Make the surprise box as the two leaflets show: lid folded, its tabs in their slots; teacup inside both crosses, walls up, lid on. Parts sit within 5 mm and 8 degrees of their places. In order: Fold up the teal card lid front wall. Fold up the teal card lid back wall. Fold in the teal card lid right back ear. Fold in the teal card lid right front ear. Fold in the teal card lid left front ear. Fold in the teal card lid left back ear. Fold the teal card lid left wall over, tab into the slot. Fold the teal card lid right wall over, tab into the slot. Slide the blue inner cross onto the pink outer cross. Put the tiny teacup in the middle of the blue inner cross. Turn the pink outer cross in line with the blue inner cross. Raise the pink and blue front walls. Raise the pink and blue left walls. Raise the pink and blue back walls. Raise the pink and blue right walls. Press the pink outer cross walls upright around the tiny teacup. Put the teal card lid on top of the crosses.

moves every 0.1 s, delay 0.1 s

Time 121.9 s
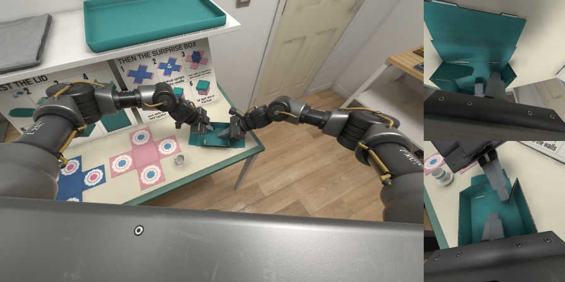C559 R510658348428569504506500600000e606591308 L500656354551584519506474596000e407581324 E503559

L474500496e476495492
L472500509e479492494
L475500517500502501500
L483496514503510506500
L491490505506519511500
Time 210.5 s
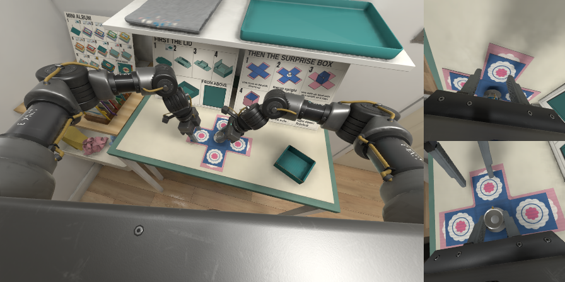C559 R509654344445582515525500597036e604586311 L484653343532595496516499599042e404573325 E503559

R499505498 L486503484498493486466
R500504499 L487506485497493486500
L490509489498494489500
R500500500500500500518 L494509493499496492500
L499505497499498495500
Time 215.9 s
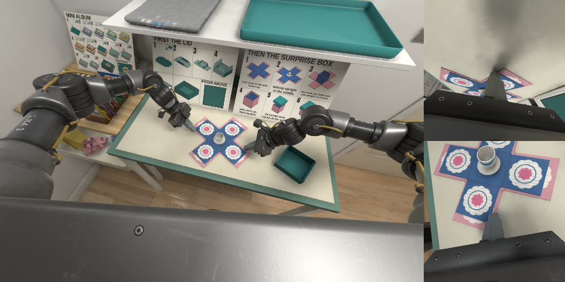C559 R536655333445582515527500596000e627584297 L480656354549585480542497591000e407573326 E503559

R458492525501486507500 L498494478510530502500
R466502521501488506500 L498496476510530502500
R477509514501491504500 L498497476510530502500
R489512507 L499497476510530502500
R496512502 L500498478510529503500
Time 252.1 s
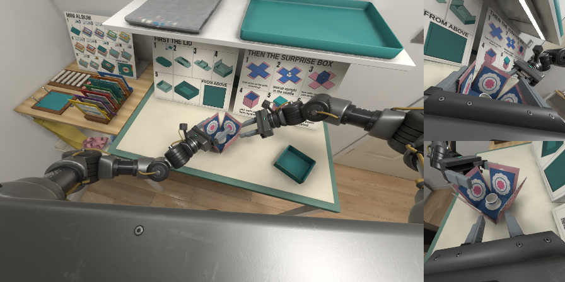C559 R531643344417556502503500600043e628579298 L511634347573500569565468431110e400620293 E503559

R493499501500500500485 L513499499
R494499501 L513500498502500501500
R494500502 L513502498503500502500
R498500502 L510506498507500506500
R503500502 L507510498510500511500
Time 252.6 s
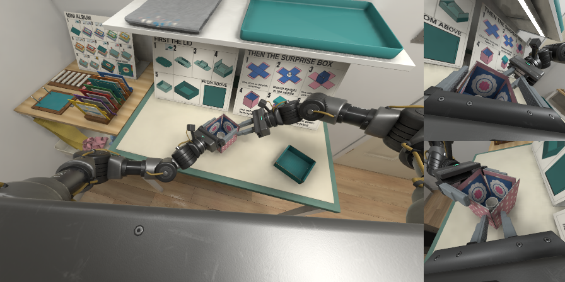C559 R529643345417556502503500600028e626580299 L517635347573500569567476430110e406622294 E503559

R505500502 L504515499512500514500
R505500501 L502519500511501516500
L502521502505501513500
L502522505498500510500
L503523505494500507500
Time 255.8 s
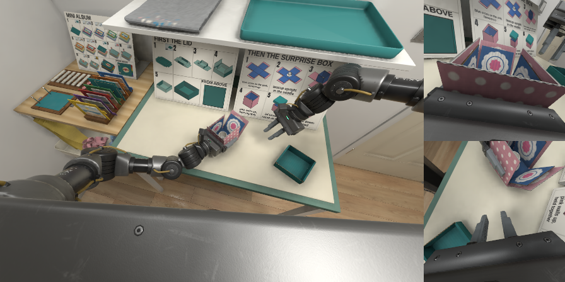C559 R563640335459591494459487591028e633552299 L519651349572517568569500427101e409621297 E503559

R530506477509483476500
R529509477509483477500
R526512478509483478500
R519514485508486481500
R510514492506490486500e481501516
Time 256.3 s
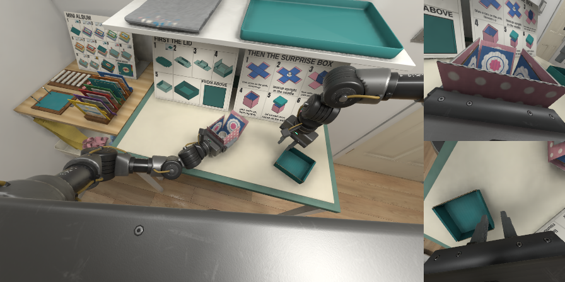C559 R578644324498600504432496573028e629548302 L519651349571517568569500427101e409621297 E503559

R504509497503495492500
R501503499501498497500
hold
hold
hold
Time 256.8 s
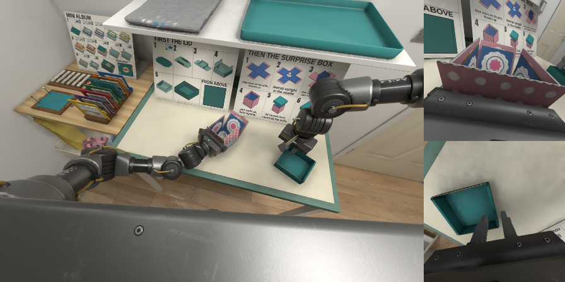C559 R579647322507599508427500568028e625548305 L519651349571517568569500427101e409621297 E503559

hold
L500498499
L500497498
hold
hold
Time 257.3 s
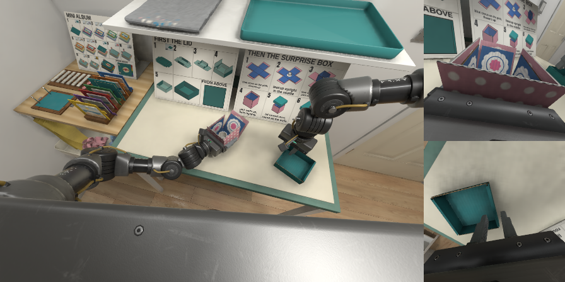C559 R579647322507599508427500568028e625548305 L519650349572517568569500427101e409621297 E503559

hold
R500513500500500500503
R500524500500500500496
R500526500
R499519501500500500471
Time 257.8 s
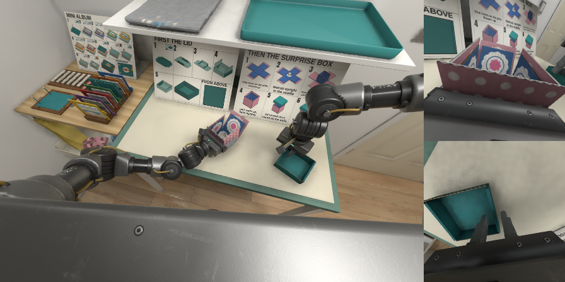C559 R579655322507599508427500568024e625554306 L519650349571517568569500427101e409621297 E503559

R499509500
R500503500
hold
R500500500
R499495501502499502500
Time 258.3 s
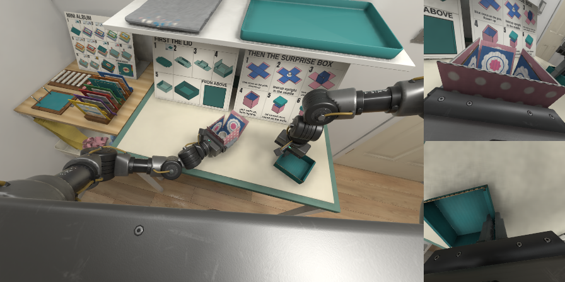C559 R579657323507599508427500568006e624556306 L519650349572517568569500427101e409621297 E503559

R496489502504497505500
R492481504509494510500
R488474506513492516500
R485470507516490522500
R484469507517489525500
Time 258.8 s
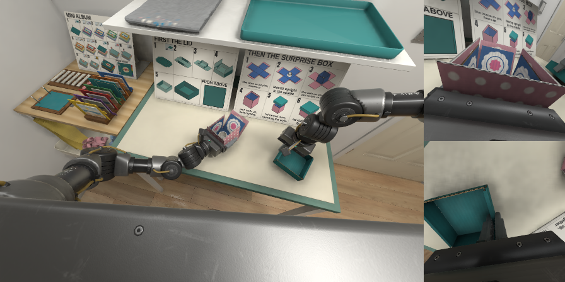C559 R575647325485596523423474558006e639554293 L519650349572517568569500427101e409621297 E503559

R486471507518488527500
R487472506518488529500e538514433
R489474507517488531500
R491476507516488531500
R494480507514487532500
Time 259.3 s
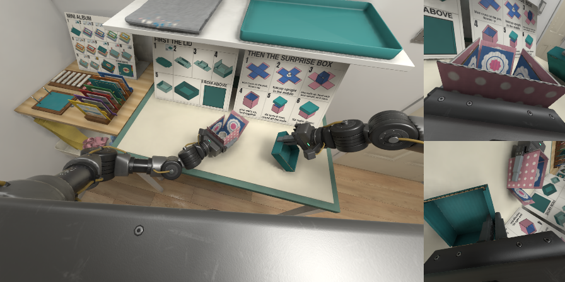C559 R568634329437567539439426528006e655561264 L519650349572517568569500427101e409621297 E503559

R496484507513488532500
R497489508511488532500
R498494507510488531500
R499499506508489528500
R499503505506491524500
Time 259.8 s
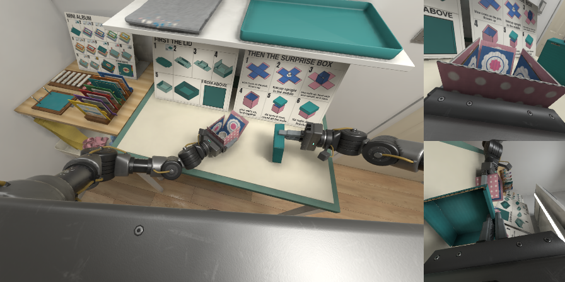C559 R567629332408522532479402505006e654570262 L519651349571518568569500427101e409621297 E503559

R499504504503494517500
R499504502502496511500
R499503500
R499503499500499502516
hold
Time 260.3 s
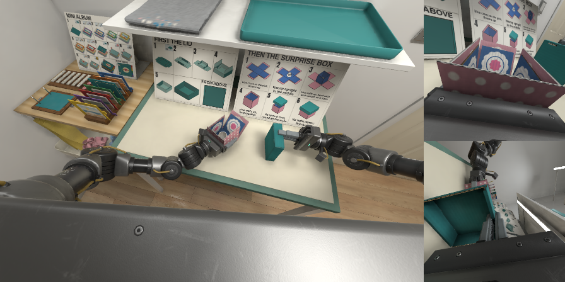C559 R566631333403500525500400500006e649583267 L519651349571517568569500427101e409621297 E503559

hold
hold
R501499500
R507499499
R513499498500500500504
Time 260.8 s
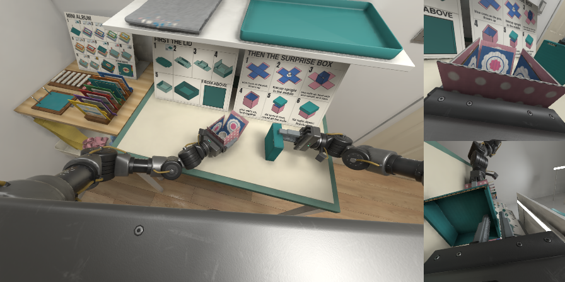C559 R567631333403500525500400500022e649583266 L519651349571517568569500427101e409621297 E503559

R518500497
R520499498500500498506
R515496499497500487500
R509493499495499475506e515447499
R503491497494498467500
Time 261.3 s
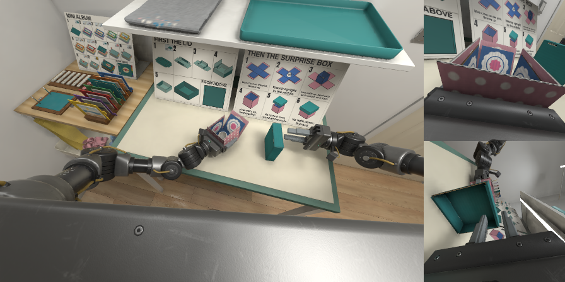C559 R575629332404516524484401504038e653572264 L519651349571517568569500427101e409621297 E503559

R500491496493497465506
R498491496493497465500
R496491498493498465506 L500500500
R493492498492498465500
R492493498492498466506
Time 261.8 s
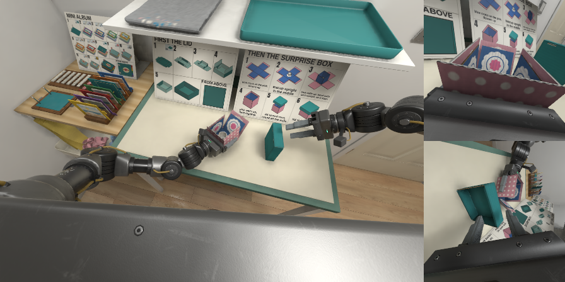C559 R574625331430570516431429513050e653551270 L519650349571517568569500427101e409621297 E503559

R490495499493497466500e470460551
R489497500493497466506e455457561
R489499500493498465500
R489500501493499466500
R491501501495499472500
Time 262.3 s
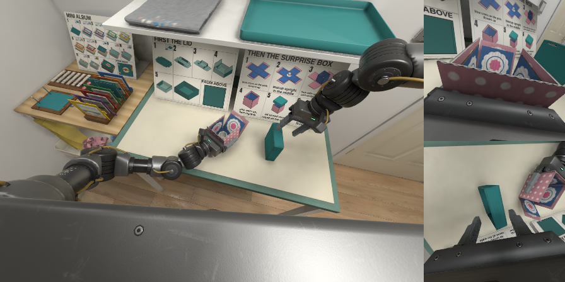C559 R570623330481598504403481515062e631531298 L519650349571517568569500427101e409621297 E503559

R493502501496499480500
R497502500498499488500
R499501499
hold
R499500500
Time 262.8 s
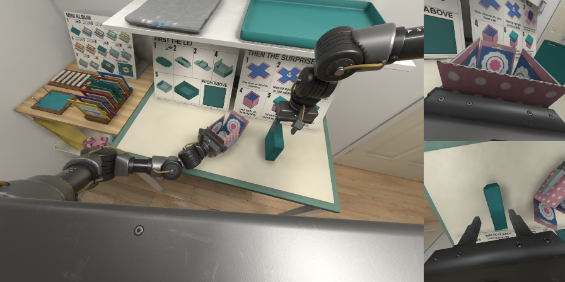C559 R568624331501600501401500515062e617527307 L519650349571517568569500427101e409621297 E503559

L499500500
R497506500499499500494
R494516498499499499500
R494521498499499499488
R497517499
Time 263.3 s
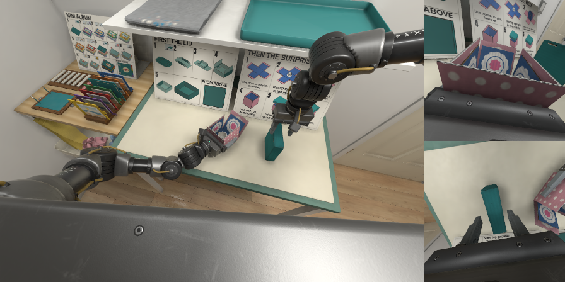C559 R566629330501600499401501514050e615531310 L519650349571517568569500427101e409621297 E503559

R500510500
R501504499
hold
hold
R500500500501500500476
hold
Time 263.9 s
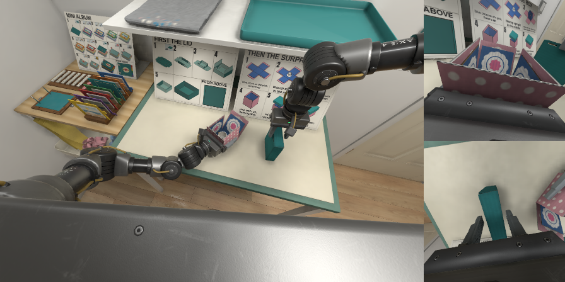C559 R566632330501600499401501513050e615533310 L519650349571517568569500427101e409621297 E503559

R500500500500500500500
hold
hold
hold
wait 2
R505488497504504510500e529495479
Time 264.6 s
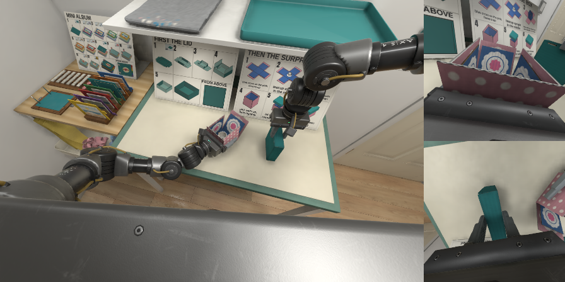C559 R566632330501600500401501513035e615533310 L519650349571517568569500427101e409621297 E503559

R511476494508509519500
R513469491511511525500
R510471491511511526500
R503474494511511526500
R496476497511510526500 L499500501
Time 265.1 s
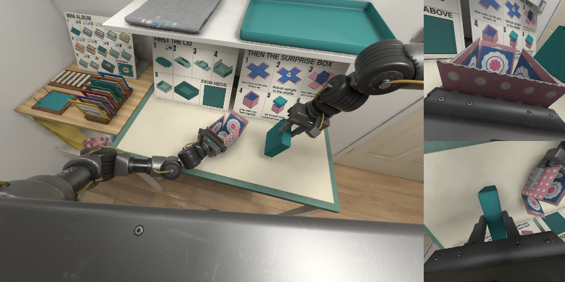C559 R570620328469593517410465526035e644536283 L519650349572517568569500427101e408621297 E503559

R490481499511510525500
R487485501511510526500
R484491503511511526500
R481495506511511526500
R478501508511511526500
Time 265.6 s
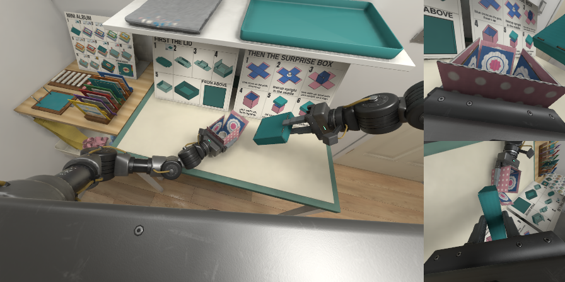C559 R564612328438567541440426529035e656551262 L519650349572517568569500427101e409621297 E503559

R475505510511510526500e500533496
R475509511511511526500e494537509
R475511512511511526500
R475514512511511525500
R474515513511511524500
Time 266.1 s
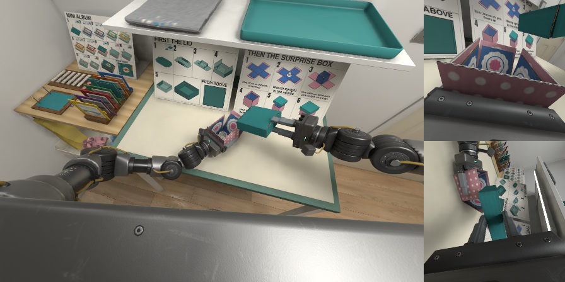C559 R554614333427530561479405522035e655565264 L519650349571518568569500427101e409621297 E503559

R474515514509509520500
R474513516506506514500
R473510518503503507500
R473508518
R478506516e481511520
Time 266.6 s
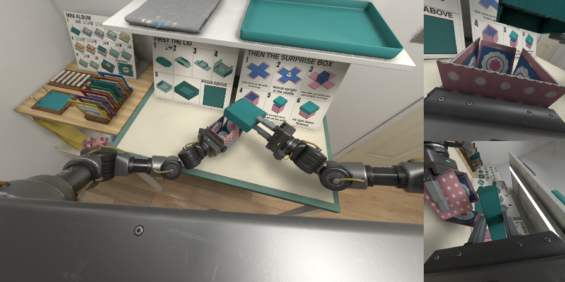C559 R540621342431500572510401509035e639592277 L519650349571518568569500427101e409621297 E503559

R485505512500500500500e486505516
R492503507
hold
hold
hold
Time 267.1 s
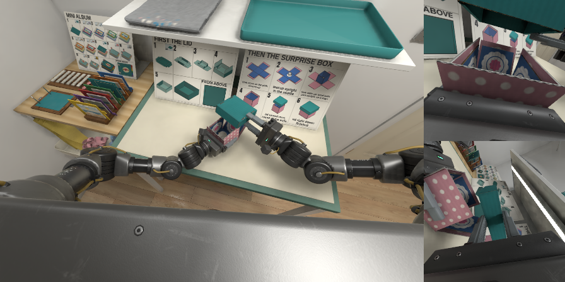C559 R535623346431500572510401509035e635593281 L519650349571517568569500427101e409621297 E503559

hold
R501510500499500502500
R501520501497501505500
R502523501495501507500
R502520501494500507500
R501515501495500505500
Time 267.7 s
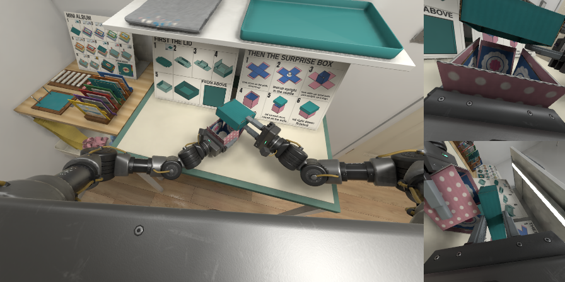C559 R536630346432499573517403514035e633598280 L519650349571517568569500427101e409621297 E503559

R499510500
R495504495
R491498491502500498500
R486496488503500497500
R484496486503500497500
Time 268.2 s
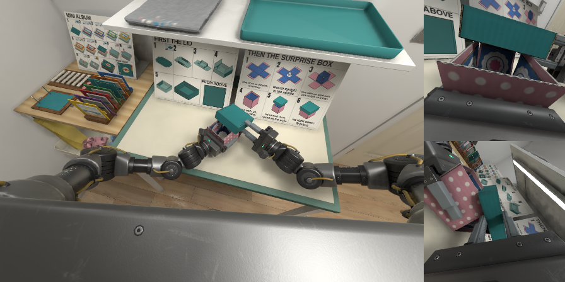C559 R533633344432499573518403516035e631601279 L519650349571517568569500427101e409621297 E503559

R483497485503500497500e492507503
R484497486503500497500
R485498487503499497500
R487499488502499498500
R490499491
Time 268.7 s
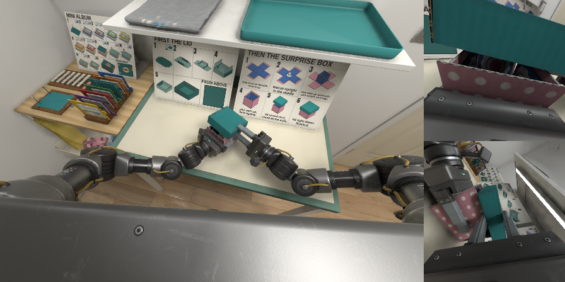C559 R525632337431499573513401511035e628605280 L519650349572517568569500427101e409621297 E503559

R493500493501500499500
R496503495504500496500
R498506497507500493500
R499508499508500491500
R500509500507500492500
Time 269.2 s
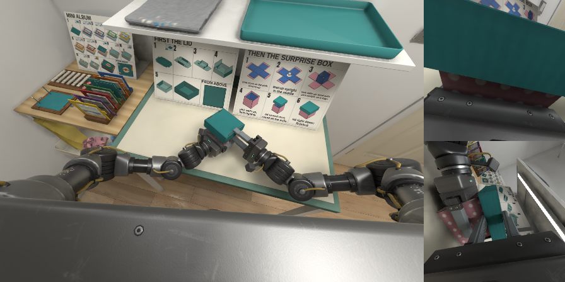C559 R523633335431499573506400504035e626608280 L519650349571517568569500427101e409621297 E503559

R501507500
R502504501
R502502501
hold
hold
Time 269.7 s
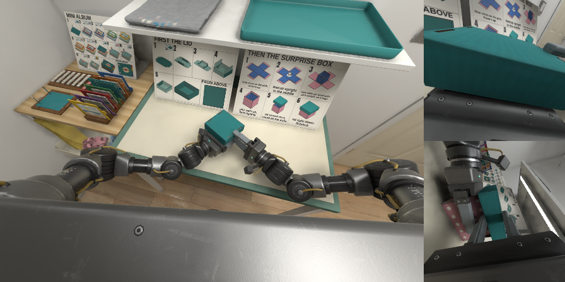C559 R523636335431499573501400499035e625608279 L519650349572517568569500427101e409621297 E503559

hold
R500500498 L500500500500500500510
R499500497 L499500499
R499500498501500500500 L496499496
L490499492e490497499
R500499500 L481498484
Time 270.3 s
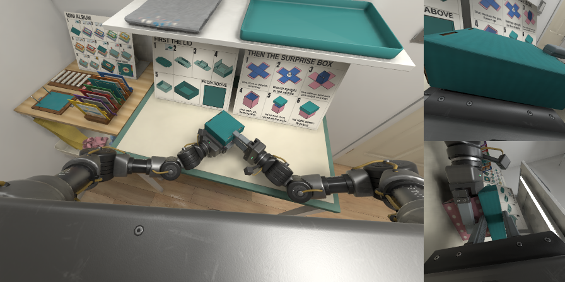C559 R523636334431499573501400499035e625609279 L517650347572517568569500427110e407621296 E503559

L473497476
R500502500499500498500 L468495469
R500505500498500497500 L465492468
R500506500498500498500 L467489470
R500507500498500499500 L473488474
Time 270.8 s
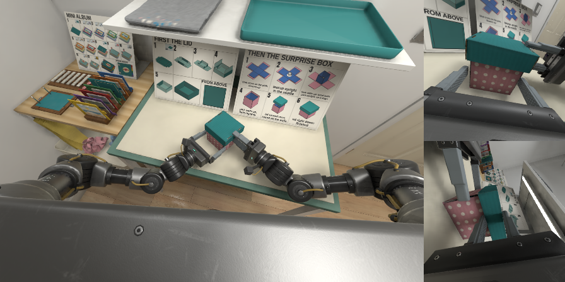C559 R523637335431502573498400500035e626608279 L502647333571518568569500427110e391619287 E503559

R500506500 L485491485
R501505500 L495497494
hold
hold
R500501500499500499500
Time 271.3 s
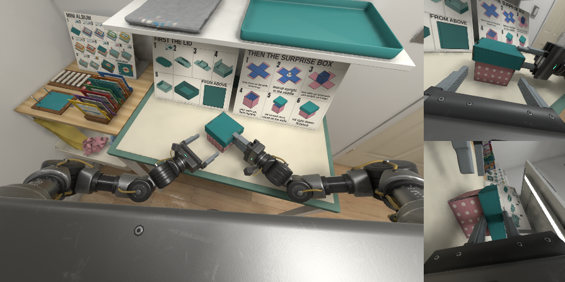C559 R523639334431502573498400501035e625609279 L498645329571518568569500427110e387618284 E503559

hold
hold
R500501500500500500500
R500500500500500501515
hold
hold
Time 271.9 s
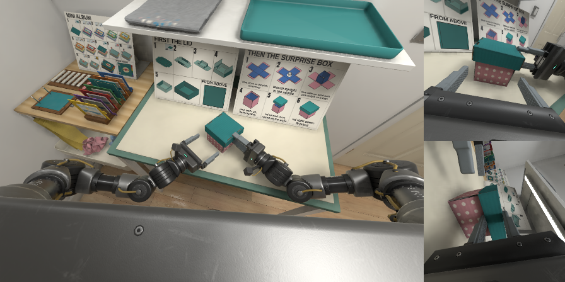C559 R523639334431502573498400501046e625609279 L498645329572517568569500427110e387619284 E503559

hold
R501499499
R506499493e505496498
R514498485
R524493475501500500500
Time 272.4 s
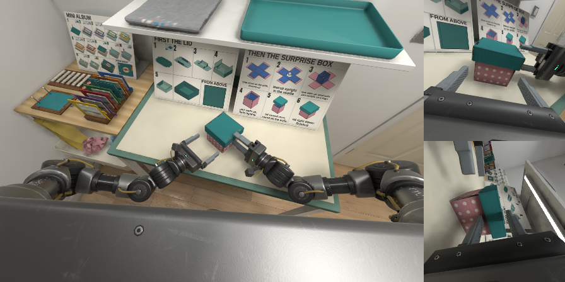C559 R526639332431502573498400501050e628607277 L498645329572517568569500427110e388619284 E503559

R530490470502500501500
R522492478
R509497491
hold
hold
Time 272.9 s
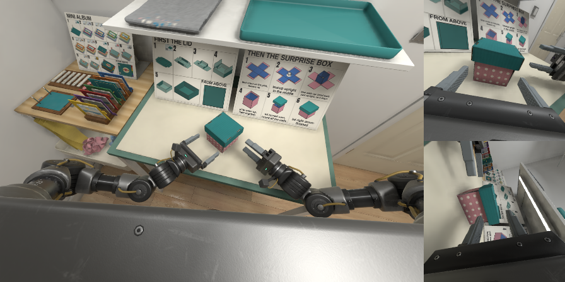C559 R534636323431501573499400500050e635605270 L498645329572517568569500427110e387619284 E503559

hold
hold
hold
R500500500
hold
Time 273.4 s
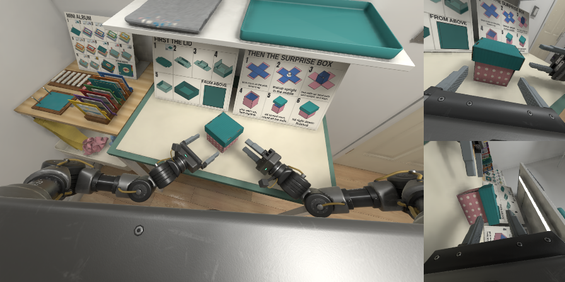C559 R534636323431500573499400500050e635605270 L498645329572517568569500427110e387619284 E503559

hold
hold
hold
hold
hold
